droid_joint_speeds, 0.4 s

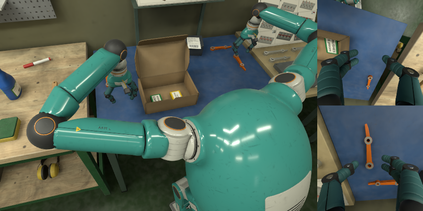R joints 86 97 -57 93 100 -90 -54, 490 -460 925, 0 0 -100, 28 96 0, 53, tips 0 -36 145, 12 35 146, -12 35 146. L joints 97 98 -49 129 110 -96 -32, 381 293 992, 5 1 -100, 2 100 1, 56, tips 0 37 145, 12 -36 146, -12 -35 146. Torso joints 399. Base. Camera -157 410 1608, 55 -29 -78, -44 -90 3

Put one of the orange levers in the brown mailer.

[-0.06, -0.02, -0.24, 0.03, -0.04, 0.30, 0.01, 0.71, 0.000, 0.016, -0.003, 0.000, -0.011, -0.002, 0.000, -0.011, -0.002, 0.00, 0.00, 0.00, 0.00, 0.00, 0.00, 0.00, 0.56, 0.000, 0.000, 0.000, 0.000, 0.000, 0.000, 0.000, 0.000, 0.000, -0.001, 0.000, 0.000, 0.000]
